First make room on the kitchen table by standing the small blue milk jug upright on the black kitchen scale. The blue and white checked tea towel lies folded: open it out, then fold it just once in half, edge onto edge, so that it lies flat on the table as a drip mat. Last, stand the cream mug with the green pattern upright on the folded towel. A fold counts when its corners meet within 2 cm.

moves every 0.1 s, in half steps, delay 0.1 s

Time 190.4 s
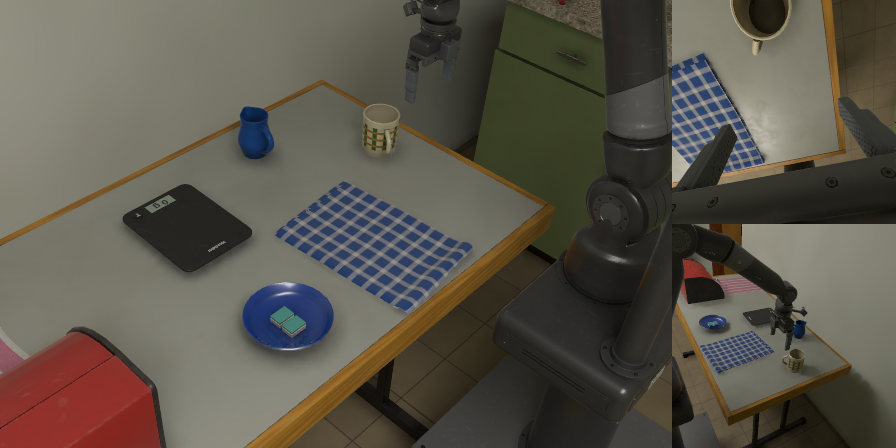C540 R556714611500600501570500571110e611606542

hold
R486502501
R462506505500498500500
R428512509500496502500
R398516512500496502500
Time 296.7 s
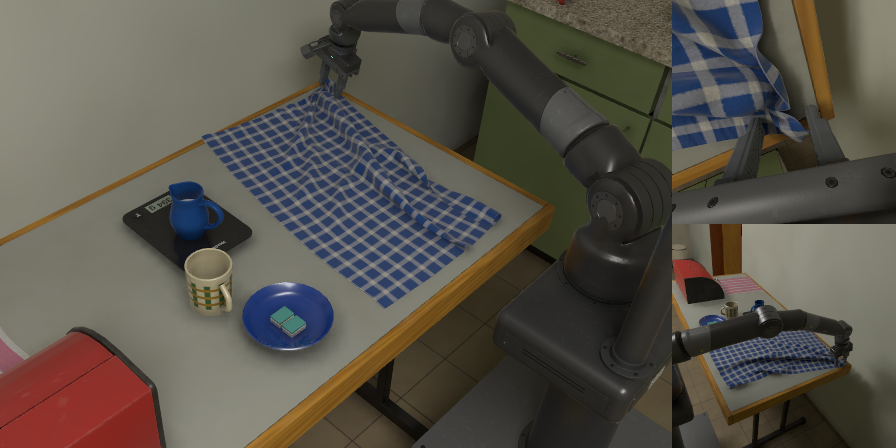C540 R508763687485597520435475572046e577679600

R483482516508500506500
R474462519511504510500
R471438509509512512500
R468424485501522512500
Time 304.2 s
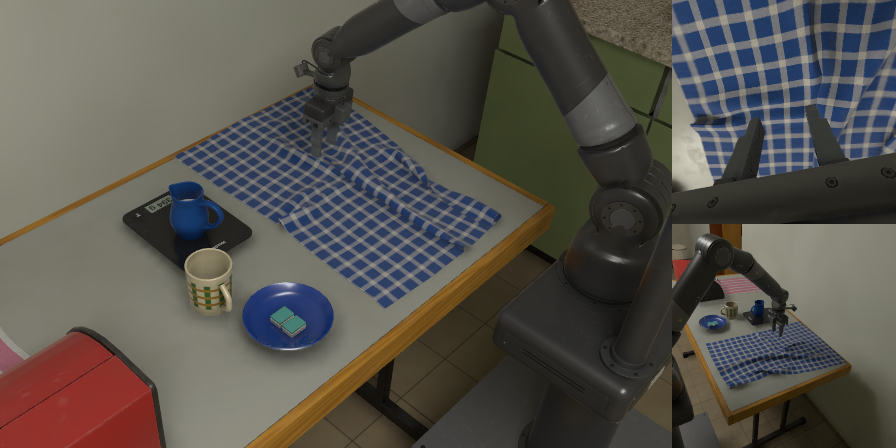C540 R510742594497600502558501581046e578622548

R635504463491506488500
R635508463493506489500
R634512465494506491500
R633514463494506491500
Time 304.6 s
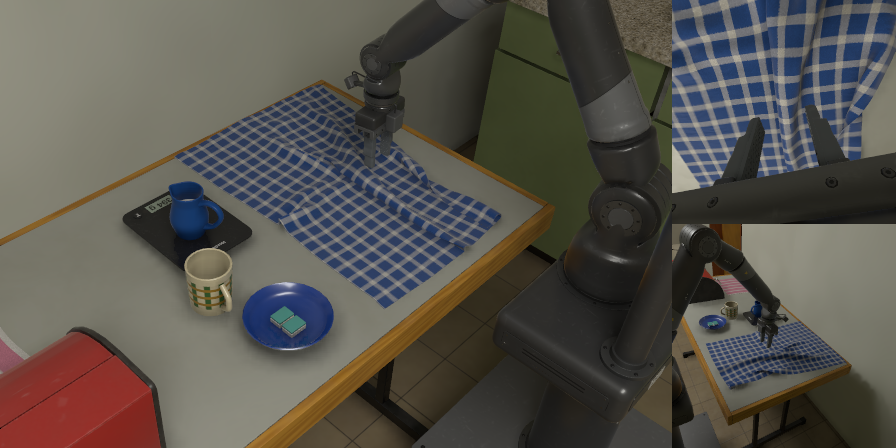C540 R538743586504600497562501579046e591613544

R634512465494506491500
R631512464494506491500
R631512464494504493500
R629512464494504493500
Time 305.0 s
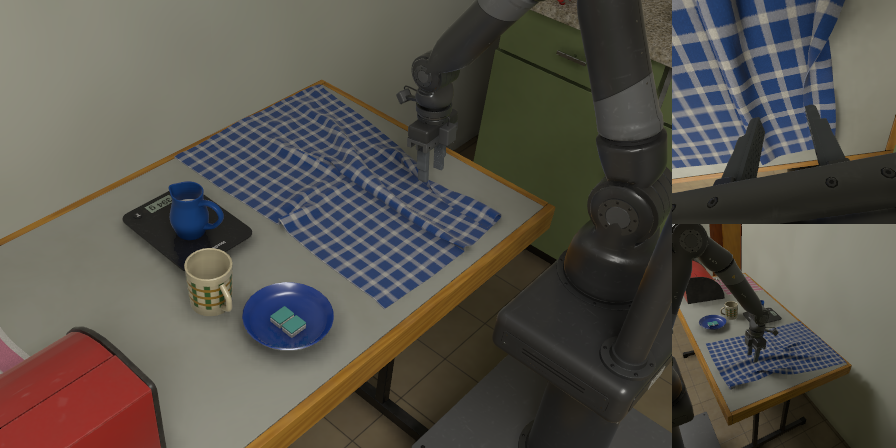C540 R565746579508599492565501576046e603608540

R621510466494504493500
R596508472494504493500
R569506481497504495500
R535504491
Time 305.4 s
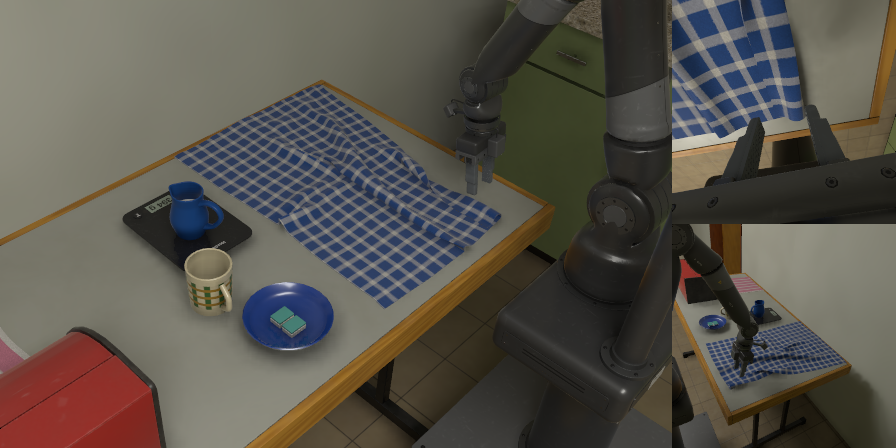C540 R586748574512599489567501574046e610605538

R512500497
hold
hold
R492510483497500497478
R481520465495500495500
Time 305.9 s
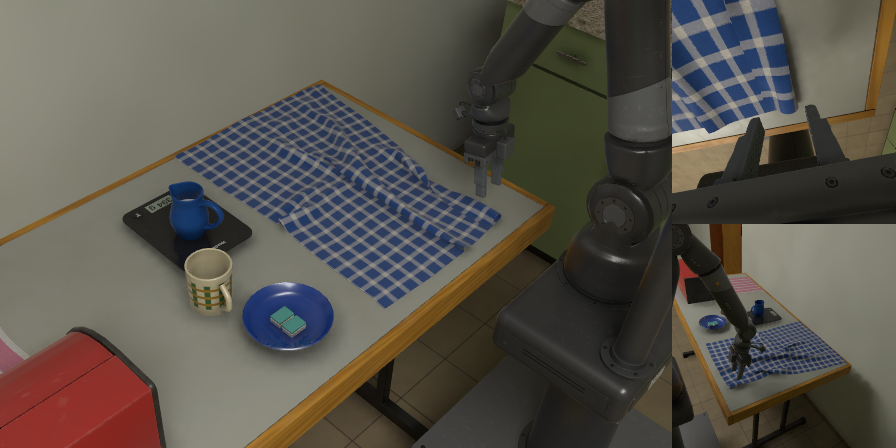C540 R587748573512599488567500574046e610605538

R471530447492502492500
R466536438492502492500
R470544444494502491500
R480546460495502495500
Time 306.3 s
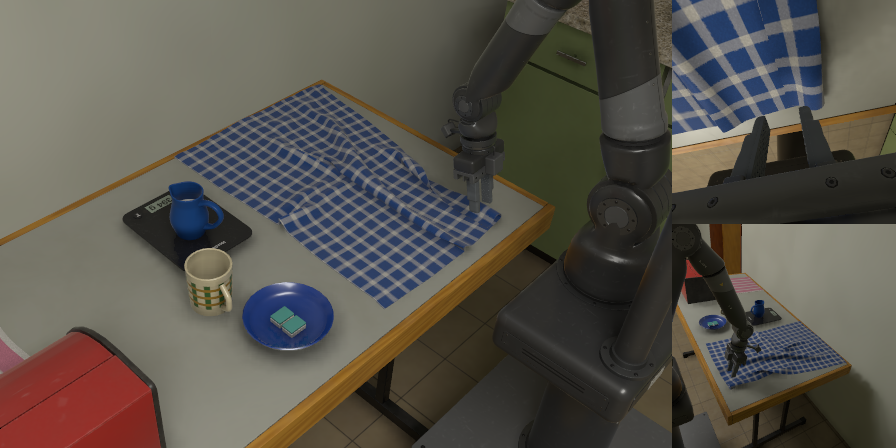C540 R581755562518597483568500573025e600609541

R494544483
R507536502498500500500
R519520520
R528506530
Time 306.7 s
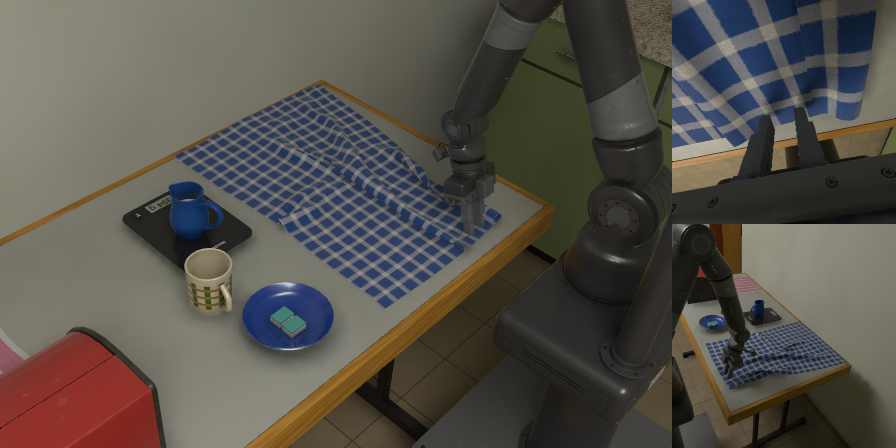C540 R581764559520596481568500573024e594613547

R531500536
R533500535
R533500535
R533500535
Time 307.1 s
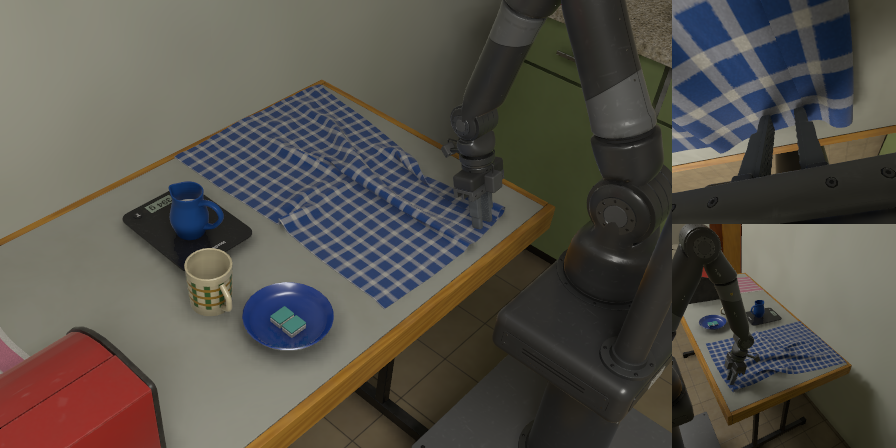C540 R587764567519596481568501573024e597613551

R533500535
R533500535
R530500532
R527500528
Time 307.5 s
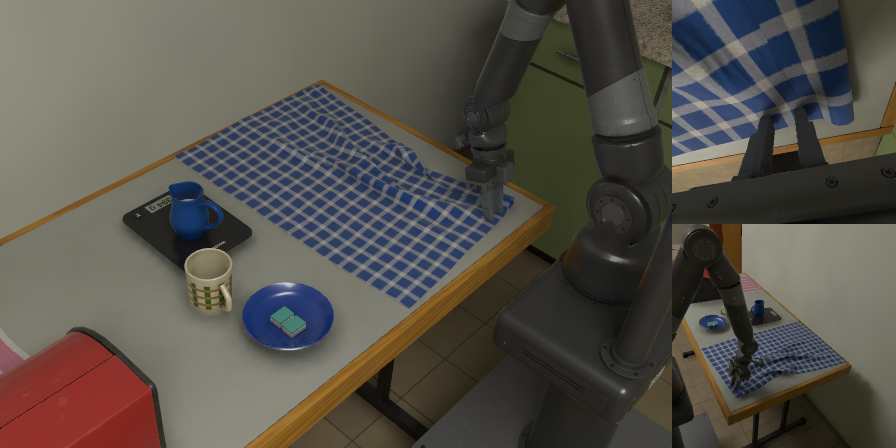C540 R594764574519596481568501573024e599613554

R516500517
hold
R500500500
hold
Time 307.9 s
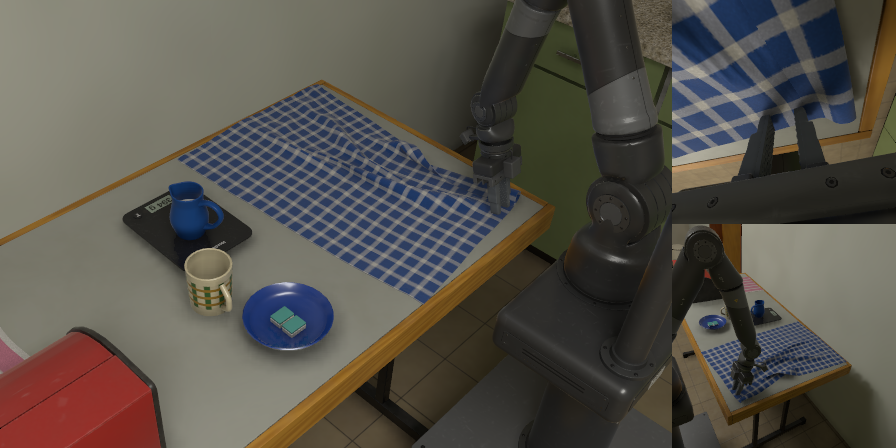C540 R597764577520596481568500573024e600614555

hold
R496492491500498500522
R489488482502494501500
R490494476503488503500
R496502476503486505500
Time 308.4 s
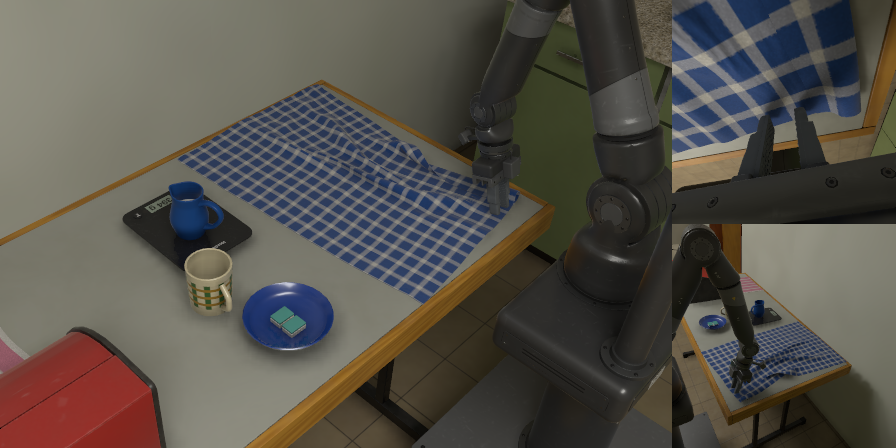C540 R596763574519597483565500576033e601612552

R500504484
hold
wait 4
R500502500
R500506498
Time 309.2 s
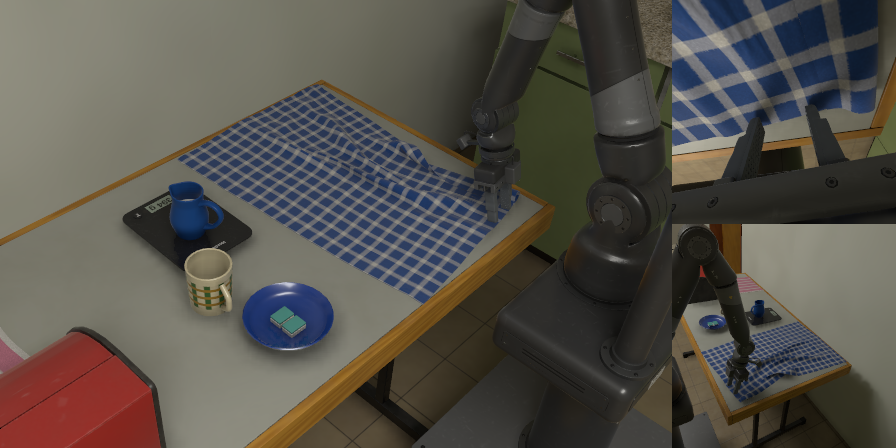C540 R596763572518597485562501578046e601612551

R501510498
R503510497
R500500500
hold
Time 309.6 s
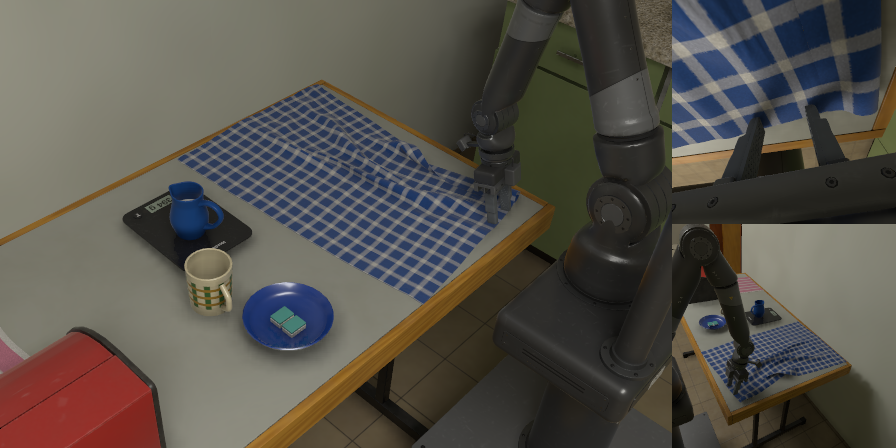C540 R596764572518597485562500578046e600612551

hold
hold
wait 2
R500500500500500500490
R502500500500498500490
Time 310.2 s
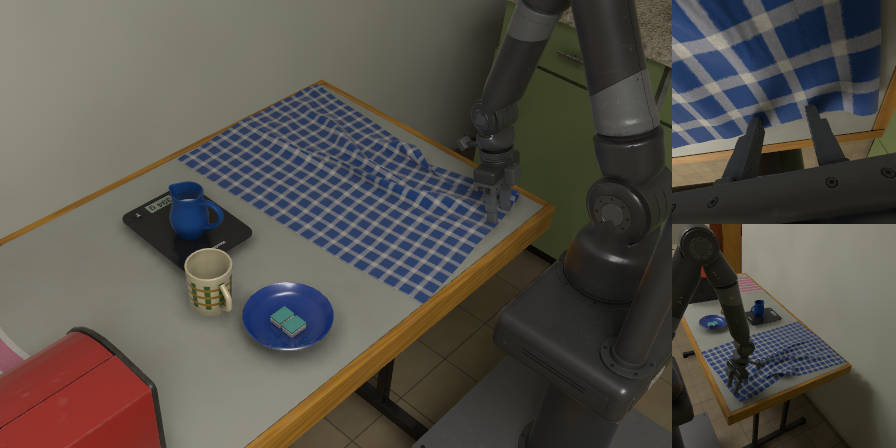C540 R595764572518597485562500578046e600612552

R502502500500498500490
R500502500500500500490
R500502498500500500490
R500502498500500500490
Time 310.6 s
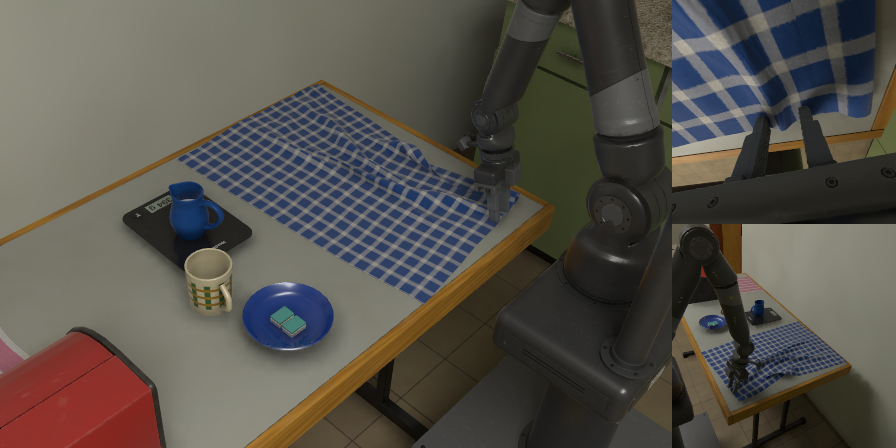C540 R596764572519597485562500579026e600612552

R500502500500500500490
R500502500500500500490
R500502500500500500492
R502502500500500500494
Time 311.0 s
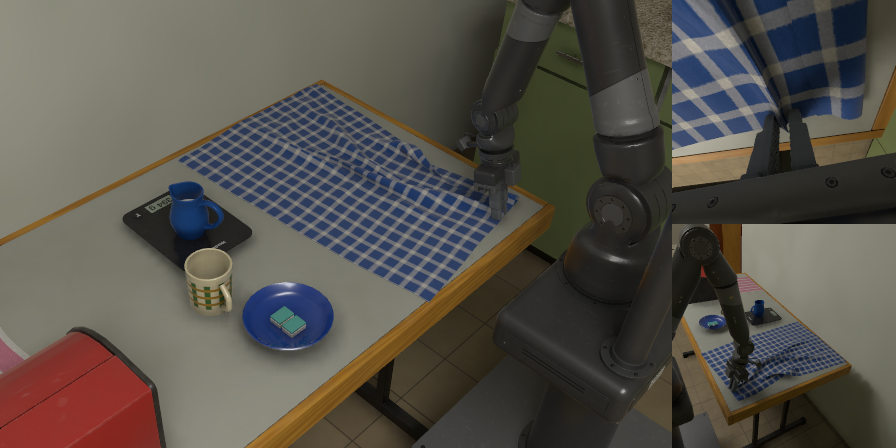C540 R596764572519597486562500579007e600612551

hold
R500502500500500500495
R500502500
hold
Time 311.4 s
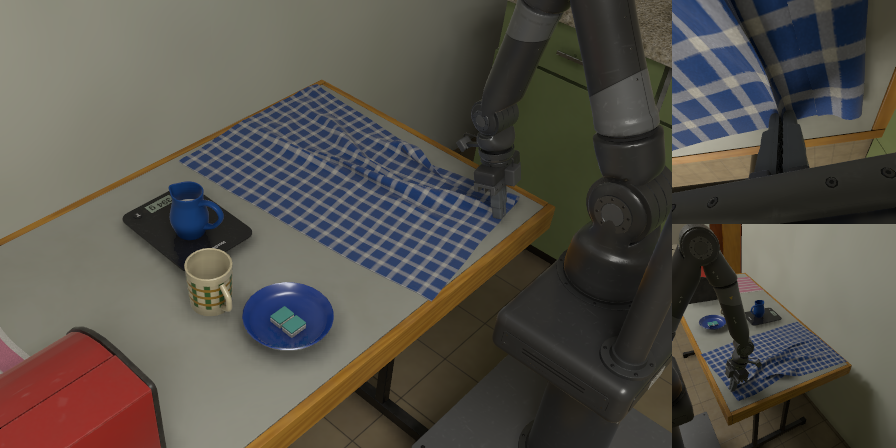C540 R596764572519597486561500579002e600612551

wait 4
R498480499
R493458496
R490434494499500502500
R488420495499502504500
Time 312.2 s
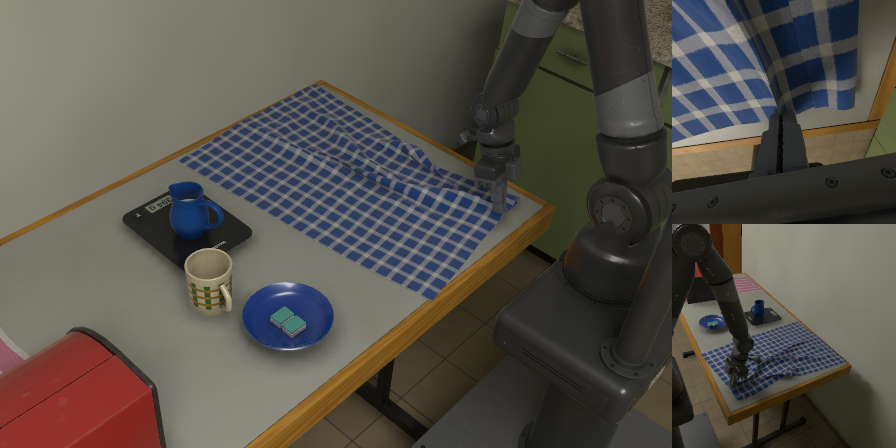C540 R594757571518597485561500579002e606608545

R488412495
R488416493500500502500
R488428493499500502500
R491444496
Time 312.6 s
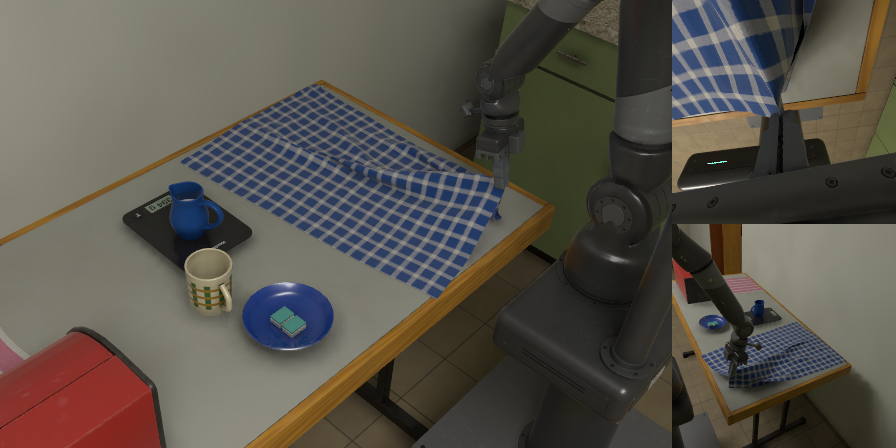C540 R592740570516598486562502579002e619602530

R496470499
R498490499500500500500
hold
R500500500
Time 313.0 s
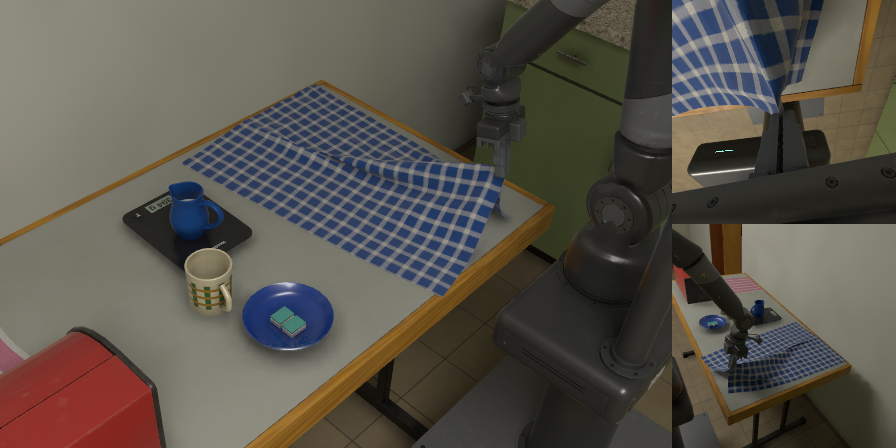C540 R591736569515598485562502578002e622601527

hold
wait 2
R496516491500502500500
R489532480498504499500
R485544473497504497500
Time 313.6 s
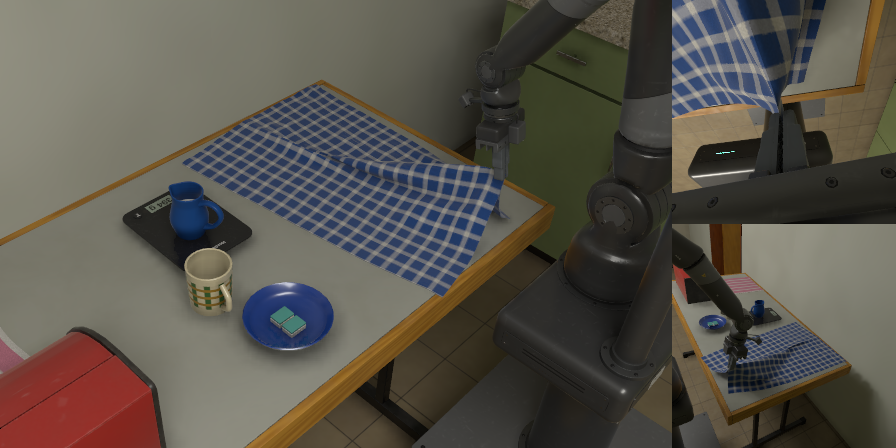C540 R590739567516598484563502578002e619602529

R485548471497504497500
R484550467497504495500
R484550467497504495500
R484550467496504493500
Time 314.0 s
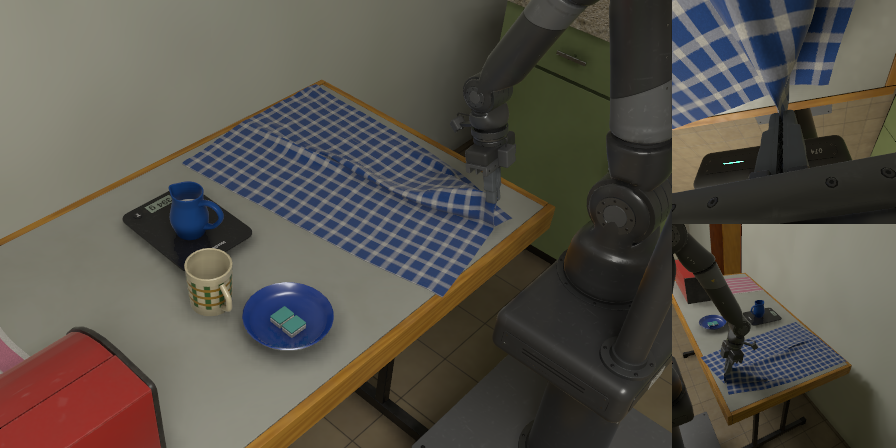C540 R587749561519596482565501576002e609605536

R486550466494504493500
R492552469494506493500
R502552475496506493500
R515540492496506493500
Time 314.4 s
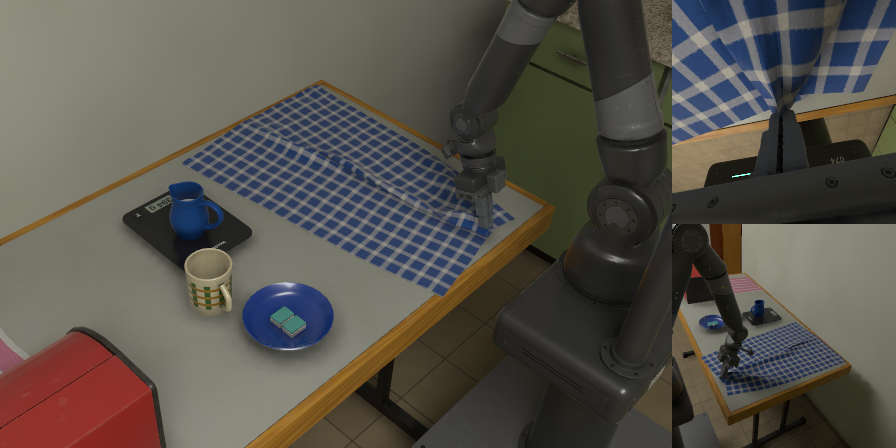C540 R585760555524595478568500573002e597610544

R524526506494504493500
R519512510495504497500
hold
hold
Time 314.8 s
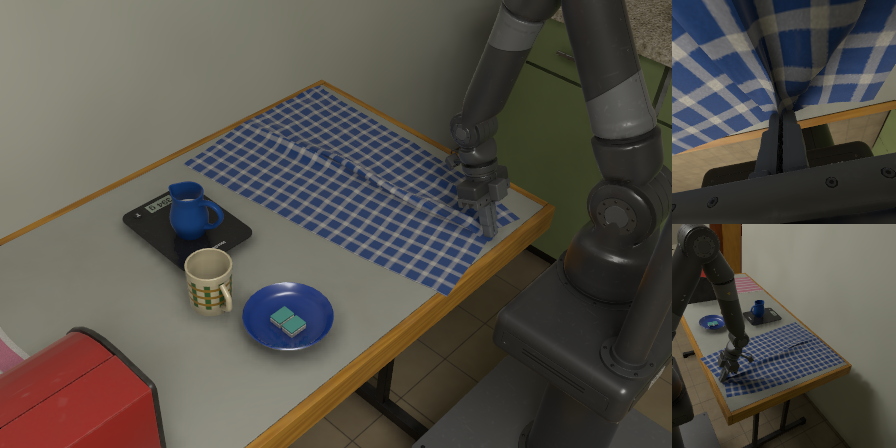C540 R588763556526593474570500572002e595613548

hold
hold
hold
R500500500
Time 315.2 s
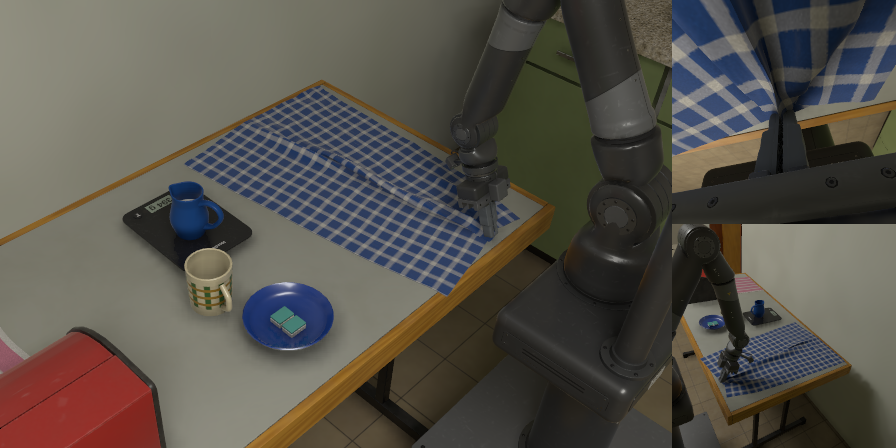C540 R589763556526593475570500572002e595613548

hold
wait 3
R500500500
hold
hold
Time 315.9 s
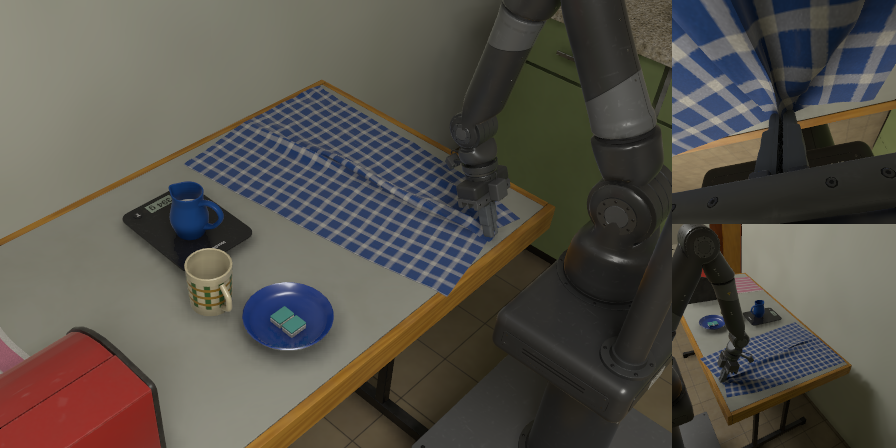C540 R588763556526593475570500571002e595613548

hold
R500500500500500500540
R500500500500500500540
R500500500500500500540
R500500500500500500540
R500500500500500500540
R500500500500500500534
hold
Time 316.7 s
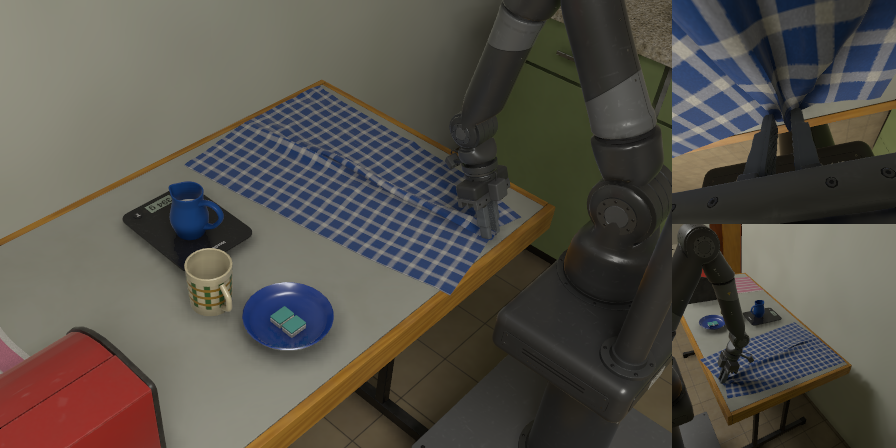C540 R588763556526593474570500571026e595613548

hold
hold
hold
hold
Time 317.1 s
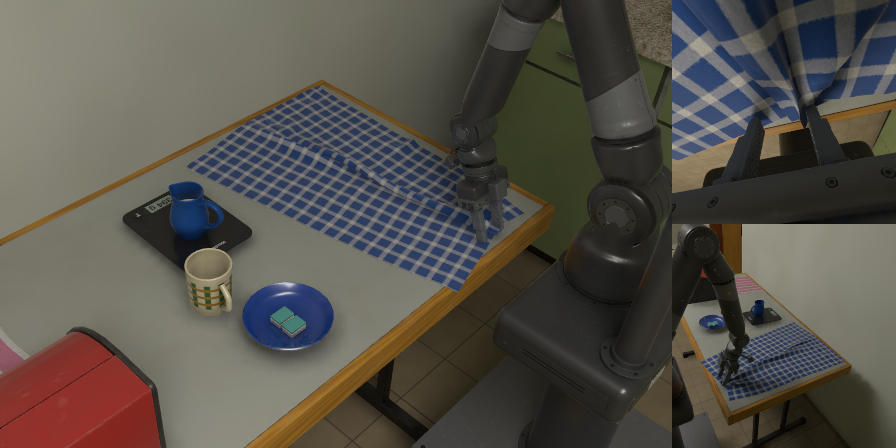C540 R588763556526593475570500571046e595613548

hold
R500498500
R499484502
R494464501500498502500
R478440493503494505500
R462426478506492509500
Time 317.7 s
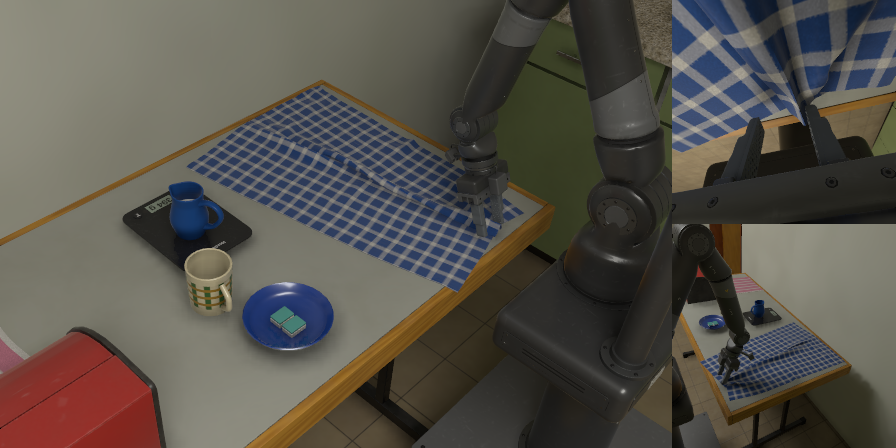C540 R586756555525594476569501573046e600609542

R445432454511488512500
R436452431514484515500
R431472418514484515500
R428486417512486516500
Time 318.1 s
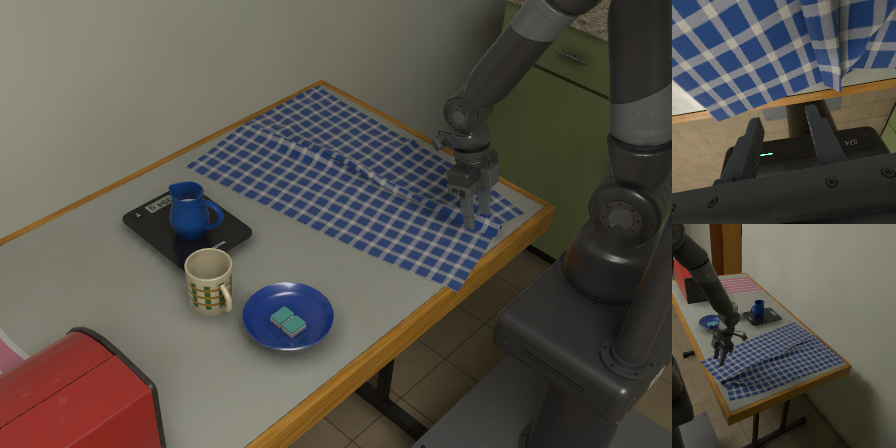C540 R574746543517598487561500579046e611603527

R429500419507488513500
R431510426504492507500
R445516441503496503500
R461514460
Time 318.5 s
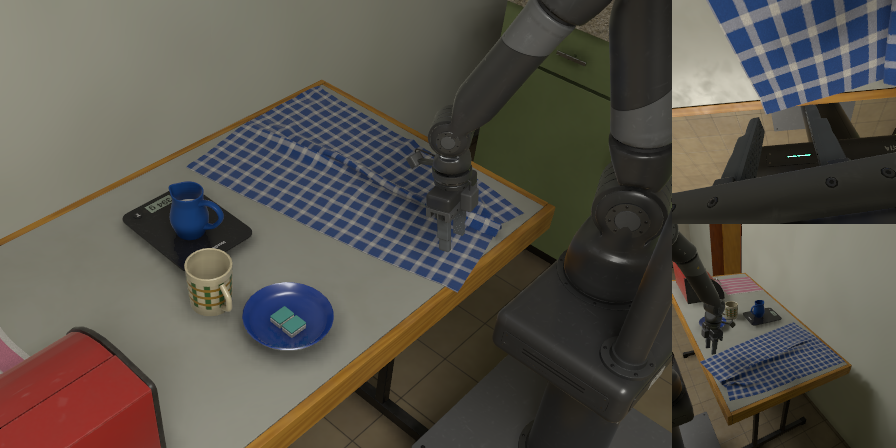C540 R560747527512599492556500583046e606604523

R481508480
hold
hold
hold
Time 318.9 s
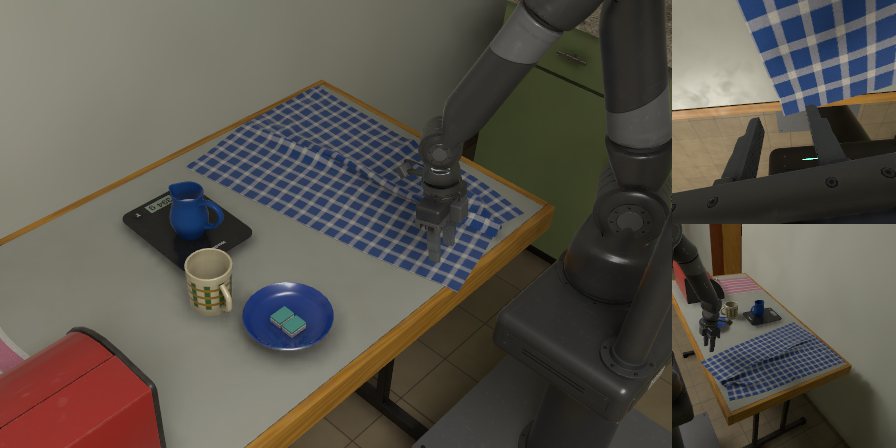C540 R558748525512599492556500583046e604604523

hold
R507514511498498499500
R515530521497496497500
R520550524497496497500
R521562520497496497500
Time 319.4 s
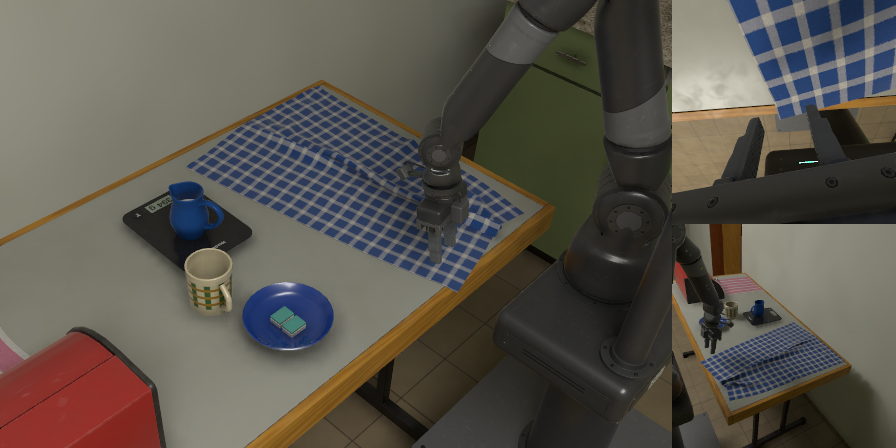C540 R560752527513599491554500584046e598606527

R517558510
R511544502
R506524499
hold
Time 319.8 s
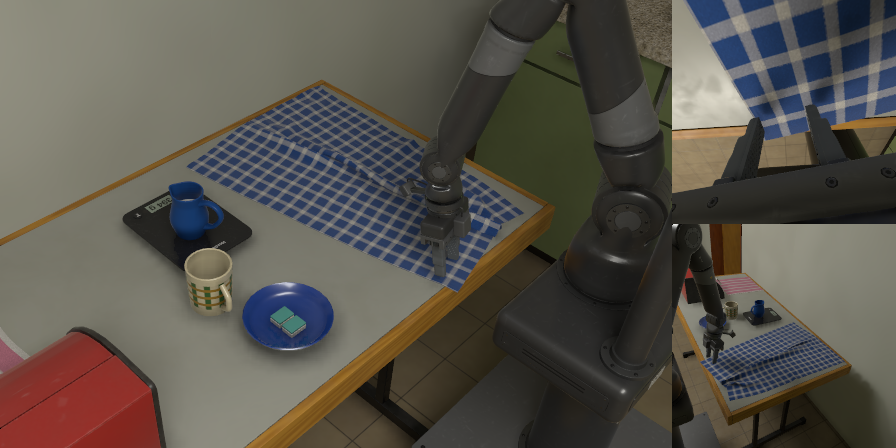C540 R563763529515598490553500585046e589611531

hold
hold
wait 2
R500504500
R500508500
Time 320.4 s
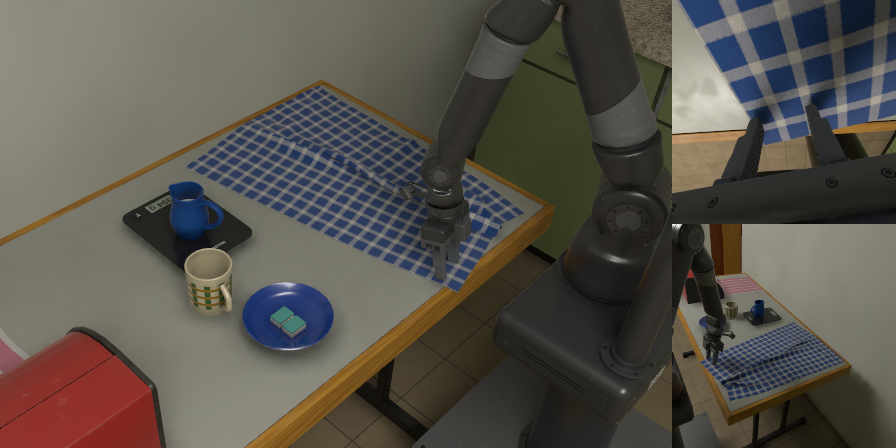C540 R563764529515598490553500585046e588611531

R501510498
R501510498
R500500500
hold
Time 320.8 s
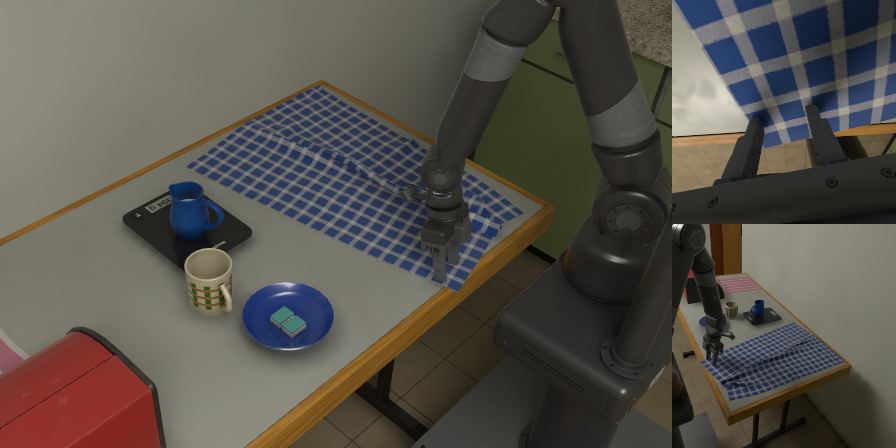C540 R563764529515598490553500585046e587612531

hold
hold
hold
hold
R500500498
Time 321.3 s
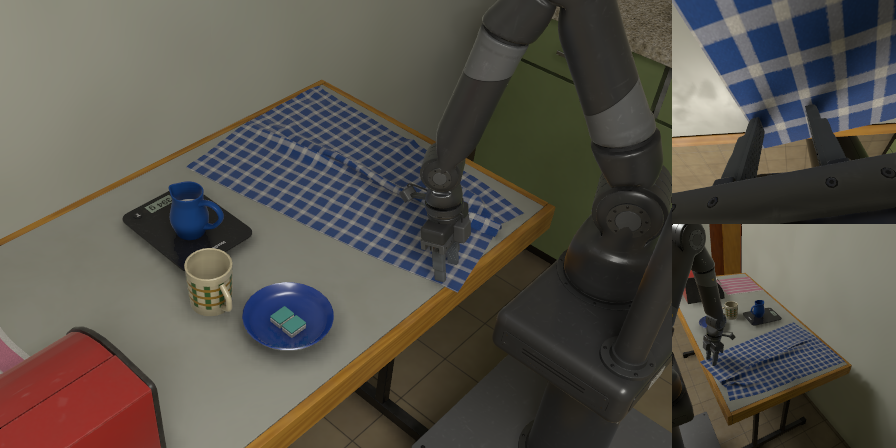C540 R563764529515598490553500585046e587612532

R489502490500502500500
R474502479500506500500
R463502468500510500500
R458504463500510500500
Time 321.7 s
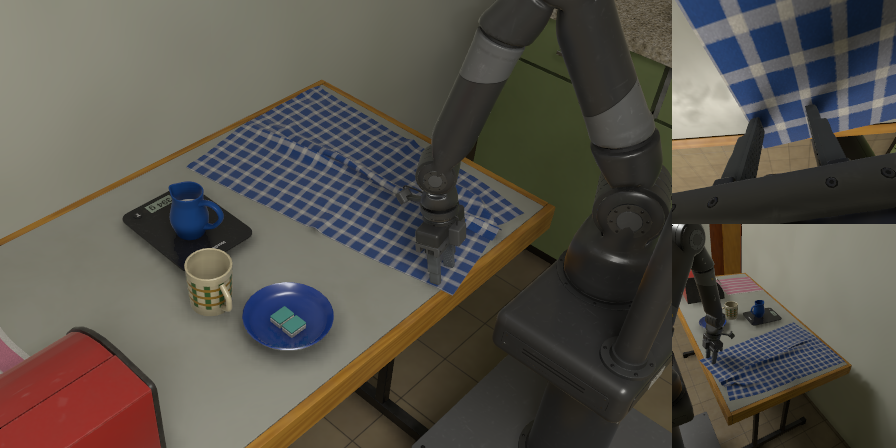C540 R559764526515598490557500582046e585612530

R454504462500510500500
R453504460500512500500
R453504460500512500500
R453504460500512500500
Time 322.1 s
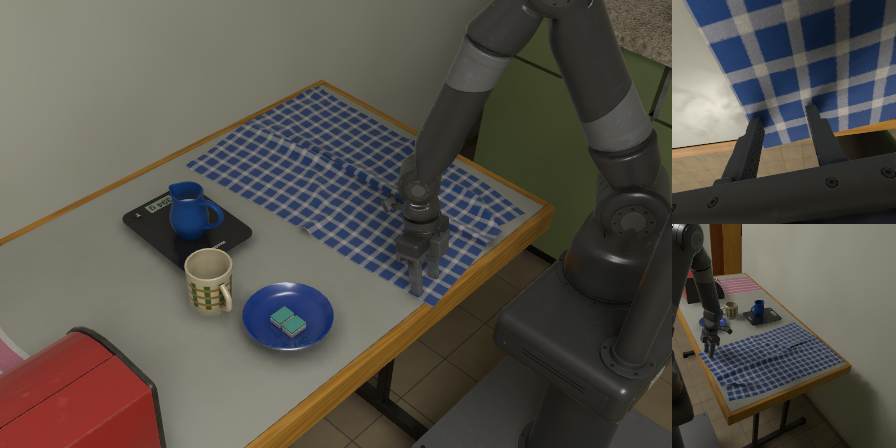C540 R549765517514598489563500578046e581614526

R454504462500512500500
R454504462500512500500
R456504463500510500500
R463504468500508500500
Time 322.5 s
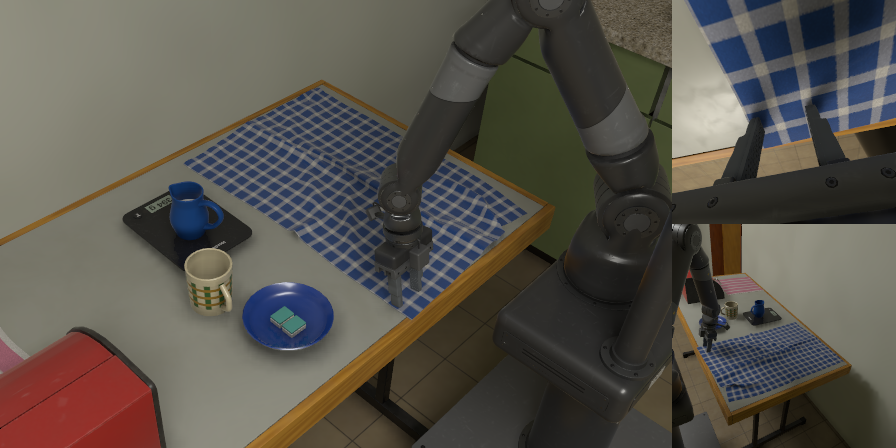C540 R540765510513598488569500572046e577616522

R477504481500506500500
R490504492
hold
hold
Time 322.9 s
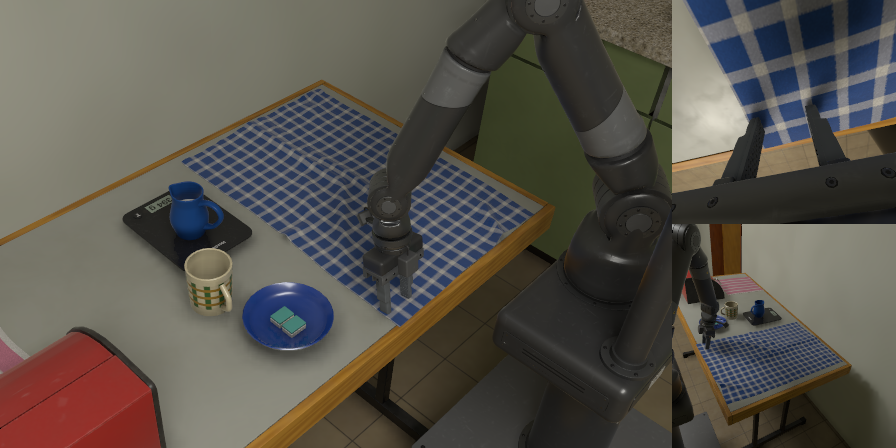C540 R537764507512598488571500570046e575617520

R500478502500498500500
R498456511500496500500
R491438546501484504500
R485436582500470508500
R479448610500460510500
